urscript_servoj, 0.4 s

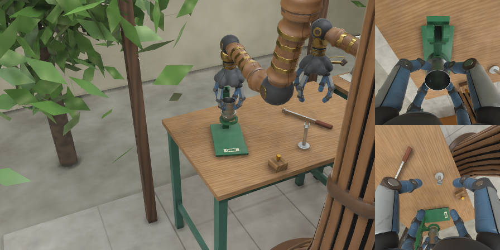R joints -28 -20 10 128 4 -107 -79, 367 -168 1058, 0 0 -100, -14 99 0, 109, tips 0 -65 179, 65 0 179, 0 64 179, -64 0 179. L joints -21 11 7 87 -1 -97 121, 601 99 985, 0 0 -100, 30 -95 0, 54, tips 0 36 179, 37 0 178, 0 -37 179, -37 0 179. Torso joints 712. Base. Camera -641 1019 1854, 74 -41 -54, -51 -86 -4
servoj([-0.4815, -0.3563, 0.1698, 2.2289, 0.0619, -1.8713, -1.3726]) # right
rq_move(112) # right
set_thumb([0.000, -0.065, 0.179]) # right
set_index([0.065, 0.000, 0.179]) # right
set_middle([0.000, 0.064, 0.179]) # right
set_ring([-0.064, 0.000, 0.179]) # right
servoj([-0.3722, 0.1864, 0.1250, 1.5116, -0.0241, -1.6957, 2.1200]) # left
rq_move(185) # left
set_thumb([0.000, 0.036, 0.179]) # left
set_index([0.037, 0.000, 0.178]) # left
set_middle([0.000, -0.037, 0.179]) # left
set_ring([-0.037, 0.000, 0.179]) # left
set_torso([0.712])
set_base([0.000, 0.000, 0.0000])

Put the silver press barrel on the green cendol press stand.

set_middle([0.000, 0.065, 0.179]) # right
set_ring([-0.065, 0.000, 0.179]) # right
servoj([-0.3728, 0.1844, 0.1246, 1.4956, -0.0238, -1.6764, 2.1209]) # left
rq_move(204) # left
set_thumb([0.000, 0.028, 0.176]) # left
set_index([0.027, -0.001, 0.174]) # left
set_middle([0.001, -0.024, 0.174]) # left
set_ring([-0.026, 0.000, 0.174]) # left
set_base([0.000, 0.000, -0.0001])
